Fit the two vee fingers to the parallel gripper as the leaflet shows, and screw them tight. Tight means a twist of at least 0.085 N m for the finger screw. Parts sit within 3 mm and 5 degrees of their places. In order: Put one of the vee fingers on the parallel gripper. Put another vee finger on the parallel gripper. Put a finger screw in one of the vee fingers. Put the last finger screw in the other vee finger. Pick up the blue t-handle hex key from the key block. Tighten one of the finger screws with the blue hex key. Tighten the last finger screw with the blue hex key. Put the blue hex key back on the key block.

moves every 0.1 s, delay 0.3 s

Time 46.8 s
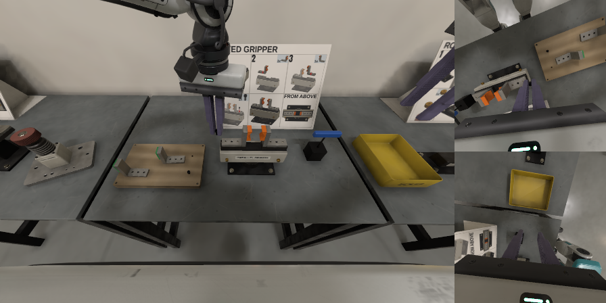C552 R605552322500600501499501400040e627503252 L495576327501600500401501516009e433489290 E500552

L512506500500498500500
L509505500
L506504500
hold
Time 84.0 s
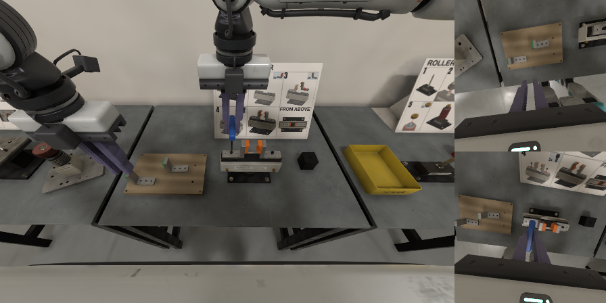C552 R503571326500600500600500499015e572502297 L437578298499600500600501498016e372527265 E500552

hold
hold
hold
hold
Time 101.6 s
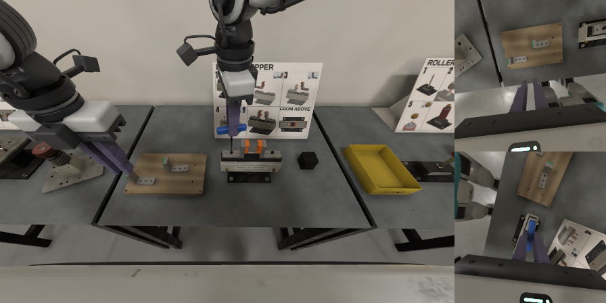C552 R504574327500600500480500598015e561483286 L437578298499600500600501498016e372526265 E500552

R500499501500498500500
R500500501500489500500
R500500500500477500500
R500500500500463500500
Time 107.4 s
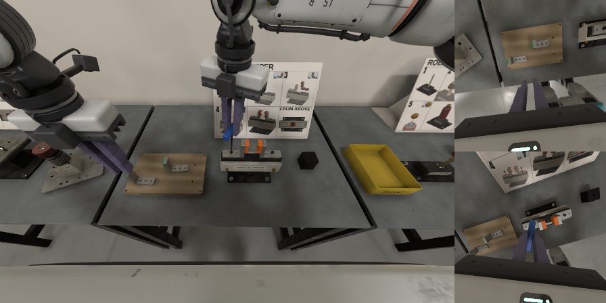C552 R503574327500600501579501438015e573508299 L437578298499600500600501498016e372526265 E500552

R500500500500550500500
R501500500500550500500
R501500500500550500500e496488496
R501500500499550500500
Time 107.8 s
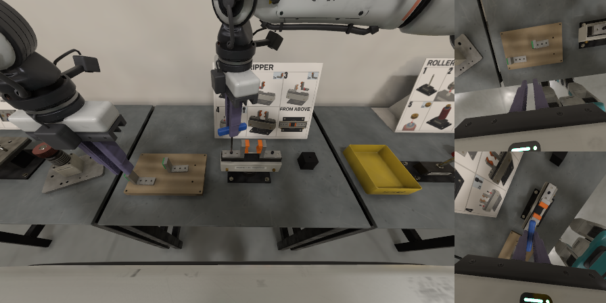C552 R503574327499600501515501401015e573504298 L437578298499600500600501498016e372526265 E500552

R500500500499550499500
R500500500500550499500
R500500499500549499500e494488494
R500500499500549500500
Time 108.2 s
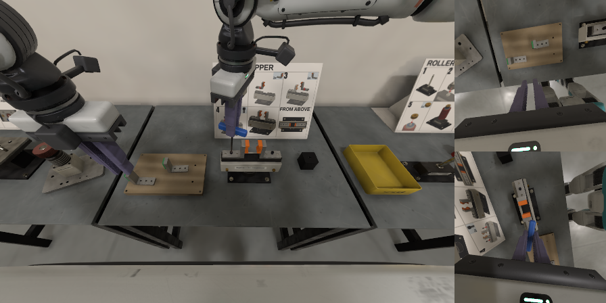C552 R503575328499600500443500418015e572500296 L437578298499600500600501498016e372527265 E500552

R500500499499550500500
R500500499499550500500
R500500499499550500500e492487493
R500500499499550500500
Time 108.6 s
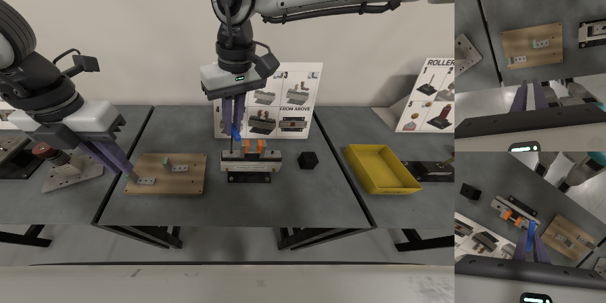C552 R503574328500600501405500470015e570496294 L437578298499600500600501498016e372526265 E500552

R500500499499550500500
R500500499499550500500
R500500499500550500500
R500500499500548500500
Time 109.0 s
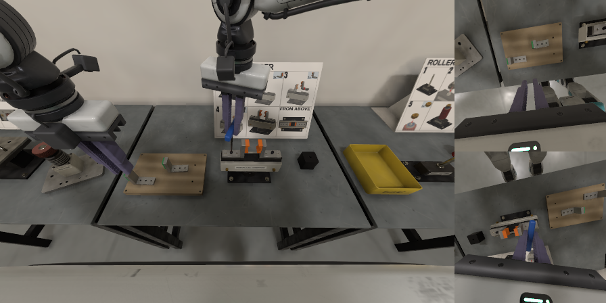C552 R504574328500600500410499544015e568491291 L437578298499600500600501498016e372526265 E500552

R499500500499539500500
R499500500499528500500
R500500500499515500500
hold
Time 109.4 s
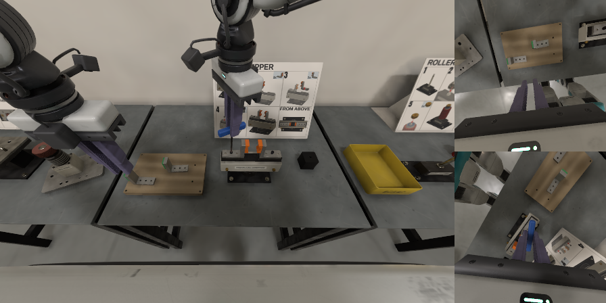C552 R504574327500600501467499595015e563485288 L437578298499600500600501498016e372526265 E500552

hold
R500498500
R500497499500500500500
R499495499
R499494500
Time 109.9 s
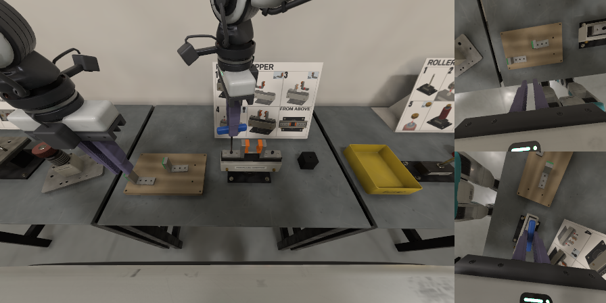C552 R504574327500600500480500598015e563484287 L437578298499600500600501498016e372526265 E500552

R500496500
R501499500500498500500
R500500501500489500500
R500500500500477500500
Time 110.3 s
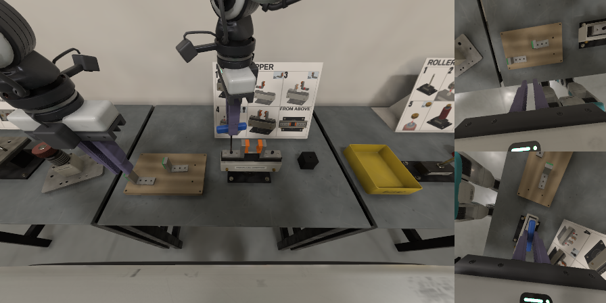C552 R503573327500600500480500598015e563484287 L437578298499600500600501498016e372526265 E500552

R500500500500463500500e506507506
R500500500500452500500
R500500500500447500500
R501500500500446500500
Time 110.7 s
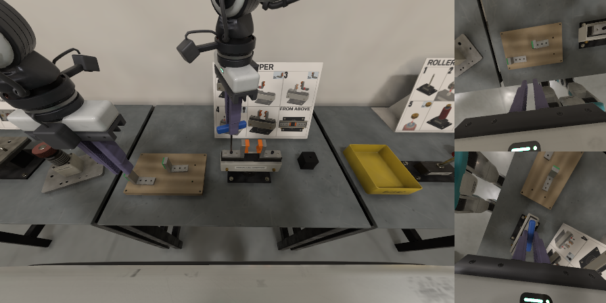C552 R503573327500600500463500593015e564485288 L437578298499600500600501498016e372526265 E500552

R501500500501447500500
R500501500500447500500
R499500500500446500500e504511506
R500500500500446500500
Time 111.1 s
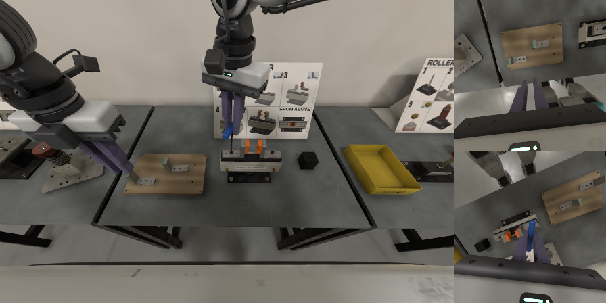C552 R504573327500600500405500532015e569492292 L437578298499600500600501498016e372526265 E500552

R500500500500446500500
R500500500500447500500
R500500500500447500500
R500500500500446500500e503509504
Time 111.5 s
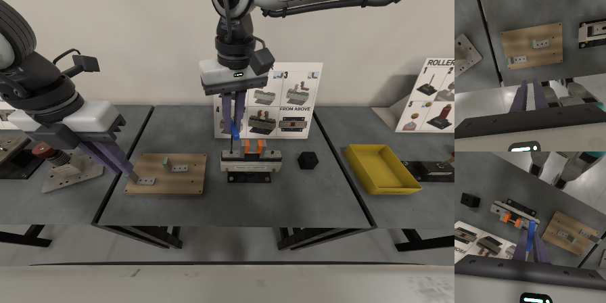C552 R503573328500600500412500453015e571497295 L437578298499600500600501498016e372526265 E500552

R500500500500446500500
R500500500500446500500
R500500500500446500500
R500500500500446499500
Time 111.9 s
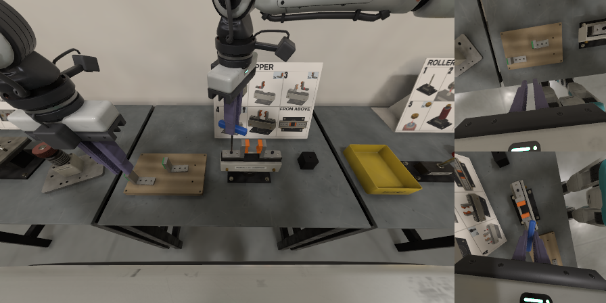C552 R503573328500600500463500407015e572501297 L437578298499600500600501498016e372526265 E500552

R500500500500447499500e500507503
R500500500500447500500
R500500500500446500500
R500500500500446500500
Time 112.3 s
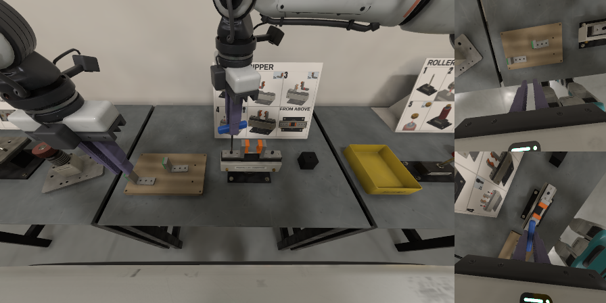C552 R503573327500600500551500414015e573506299 L437578298499600500600501498016e372526265 E500552

R500500500500446500500e500506502
R500500500500446499500
R500500500500446499500
R500500500500448500500
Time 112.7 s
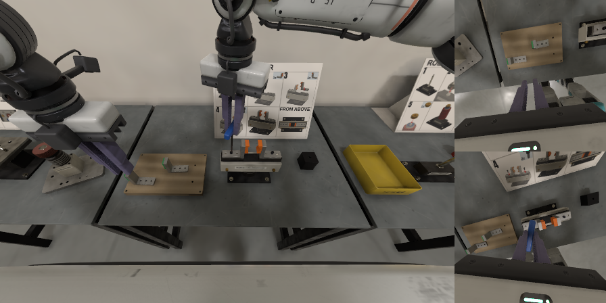C552 R503573327499600500595501468015e573510300 L437578298499600500600501498016e372527265 E500552

R500500500500458500500
R500500500500470500500
R499499500500483500500
hold
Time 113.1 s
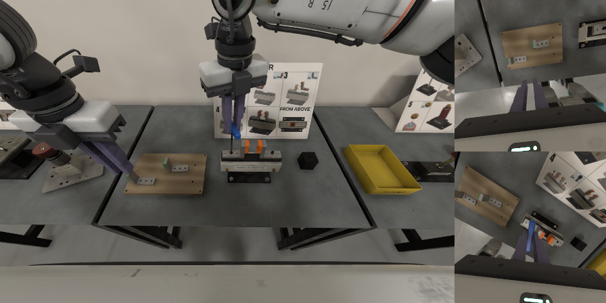C552 R503573327500600500588500547015e573513301 L437578298499600500600501498016e372526265 E500552

R500500500
hold
hold
hold
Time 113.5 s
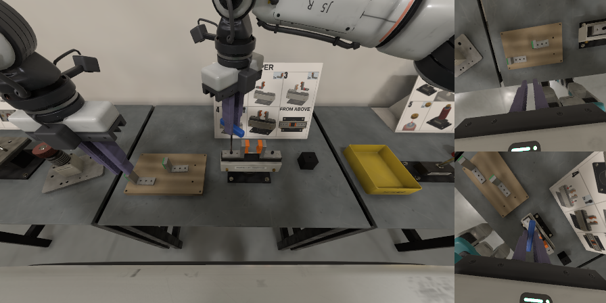C552 R503573327500600500571500570015e573514301 L437578298499600500600501498016e372526265 E500552

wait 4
R501501499
R501503499
R500504500
R500504500
R500504500
hold
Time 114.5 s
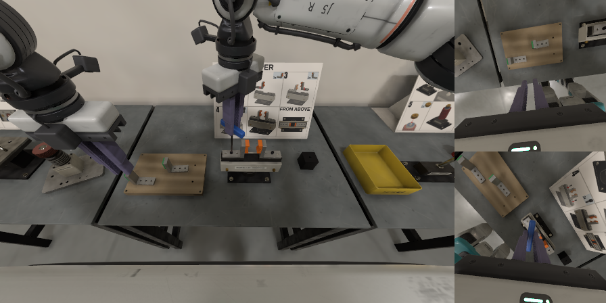C552 R504574327500600500572500570015e574515301 L437578298499600500600501498016e372527265 E500552

hold
R500501500500510500500
R500501500500522500500e499495499
R500501500500535500500
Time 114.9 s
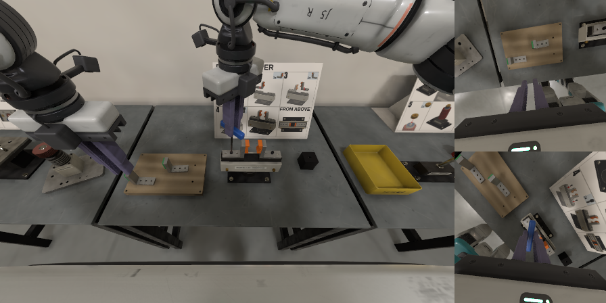C552 R503575327499600500572500570015e574515301 L437578298499600500600501498016e372527265 E500552

R500501500500545500500
R500501500500549500500
R500501500500550500500e499492498
R500501500500550500500
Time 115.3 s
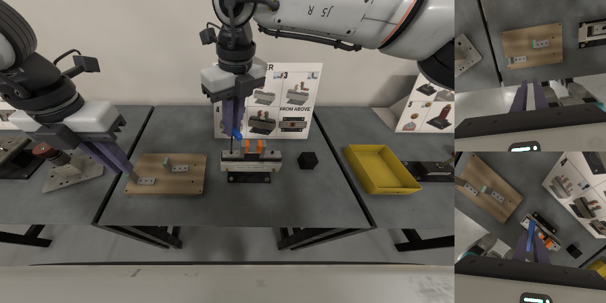C552 R503575327499600500593500537015e574513301 L437578298499600500600501498016e372527265 E500552

R500501500500550500500
R501501500499550500500
R501501500499550500500e498491497
R501501500500550500500
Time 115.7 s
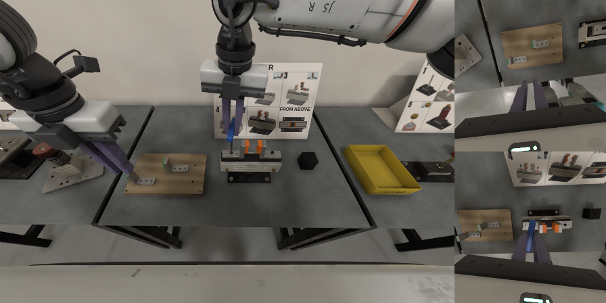C552 R503575327499600501593501463015e574510300 L437578298499600500600501498016e372527265 E500552

R500501500500550499500
R500501500500550499500
R501501500499550500500
R501501499500550500500e498489496
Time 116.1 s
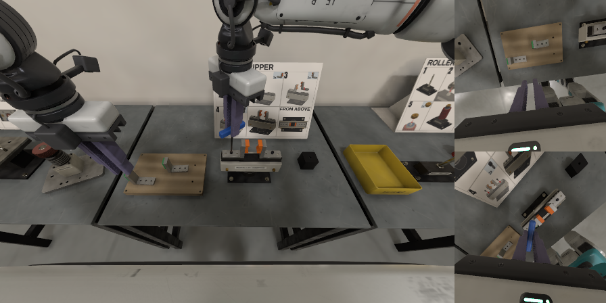C552 R503575327499600501550501414015e574507299 L437578298499600500600501498016e372526265 E500552

R501501499500550499500
R501501499499549499500
R501501500499549499500
R501501499499550499500e494488495
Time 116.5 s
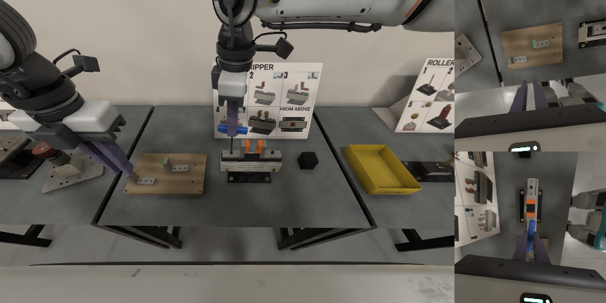C552 R503575328499600501468501405015e572502297 L437578298499600500600501498016e372526265 E500552

R500501499499550499500
R500501499500550499500
R501501499500550500500
R501501499499550500500
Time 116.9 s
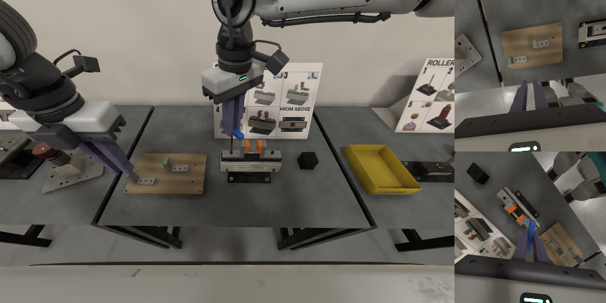C552 R503575328500600501412500453015e571497295 L437578298499600500600501498016e372527265 E500552

R500501500499550500500
R500501499499550499500e490487493
R500501499499550499500
R500501499499549500500
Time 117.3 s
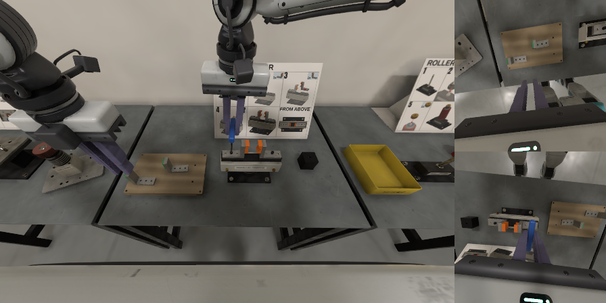C552 R504575328499600501401499517015e570494293 L437578298499600500600501498016e372527265 E500552

R500501499499548500500
R500501499499539500500
R499501499499528499500
R499501499500515499500
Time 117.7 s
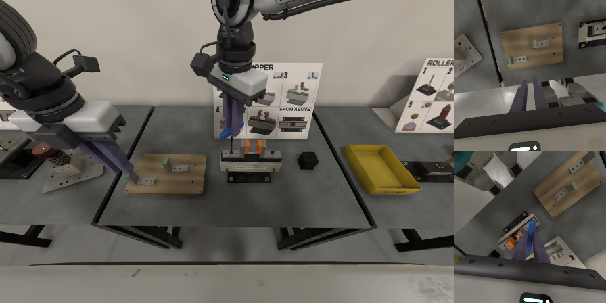C552 R504575328499600500447499585015e566487289 L437578298499600500600501498016e372526265 E500552

R500501499500505500500
hold
hold
R500499500
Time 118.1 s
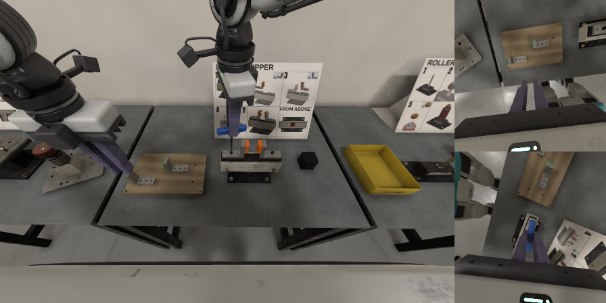C552 R504575327500600501480499598015e564486288 L437578298499600500600501498016e372526265 E500552

R500497500
R500496500
R500495500
hold
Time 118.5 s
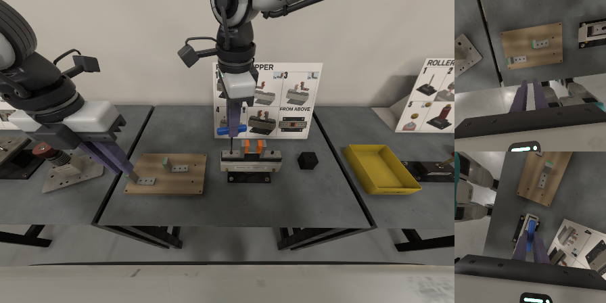C552 R504575327500600501480499598015e564485288 L437578298499600500600501498016e372526265 E500552

R499498500500498500500
R499499500500489500500
R500500500500477500500
R501500500500463500500
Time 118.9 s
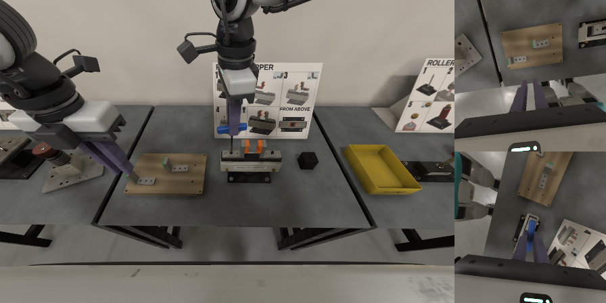C552 R504573327500600500480500598015e564485288 L437578298499600500600501498016e372526265 E500552

R500500500500452500500e507510507
R500500500500447500500
R500500500500446500500
R500500500500446500500
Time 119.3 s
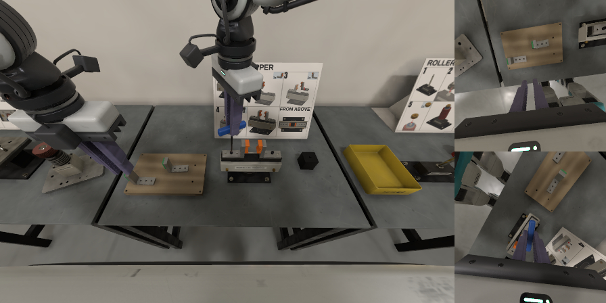C552 R504573327500600500441500581015e567489290 L437578298499600500600501498016e372526265 E500552

R500500500500447500500
R500500500500447500500
R500501500500446500500e503510505
R500501500500446500500
